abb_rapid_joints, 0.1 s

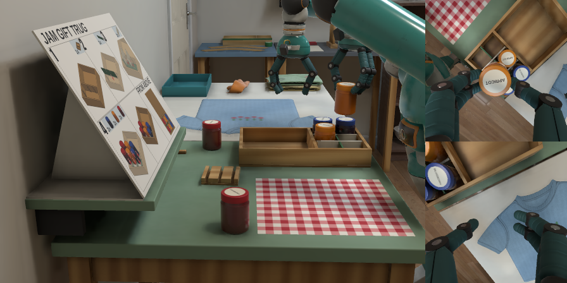R joints 135 109 -81 127 114 -97 70, 383 -335 136, 0 0 -100, 93 -37 0, 57, tips 0 -38 145, 12 37 147, -12 37 147. L joints 155 10 -69 90 -66 101 67, 265 -166 175, 14 14 -98, 66 -75 -1, 39, tips 0 28 145, 12 -30 147, -12 -27 146. Torso joints 306. Base. Camera 508 1115 427, 6 -95 -29, -100 -6 -1
T_ROB_R: MoveAbsJ [134.6,109.3,-80.9,127.3,113.6,-97.3,70.5], vmax, fine, tool0;
T_ROB_R: g_MoveTo 57.3;
T_ROB_R: Set_thumb [0.0,-37.7,145.0];
T_ROB_R: Set_index [11.5,36.7,146.6];
T_ROB_R: Set_middle [-11.5,36.6,146.5];
T_ROB_L: MoveAbsJ [155.2,9.9,-69.1,90.5,-65.9,100.7,67.4], vmax, fine, tool0;
T_ROB_L: g_MoveTo 39.4;
T_ROB_L: Set_thumb [0.0,28.1,144.6];
T_ROB_L: Set_index [11.5,-29.6,146.6];
T_ROB_L: Set_middle [-11.5,-27.1,146.1];
Set_torso [306.1];
Set_base [0.0,0.0,0.0];

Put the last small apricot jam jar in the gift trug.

T_ROB_R: g_MoveTo 57.8;
T_ROB_R: Set_thumb [0.0,-37.9,145.0];
T_ROB_R: Set_index [11.5,37.1,146.6];
T_ROB_R: Set_middle [-11.5,37.0,146.5];
T_ROB_L: MoveAbsJ [153.2,7.8,-71.4,93.4,-66.9,97.2,73.0], vmax, fine, tool0;
T_ROB_L: g_MoveTo 24.9;
T_ROB_L: Set_thumb [0.0,-1.2,132.9];
T_ROB_L: Set_index [11.5,-2.8,138.4];
T_ROB_L: Set_middle [-11.5,-4.7,139.1];
Set_base [-0.2,0.0,0.0];
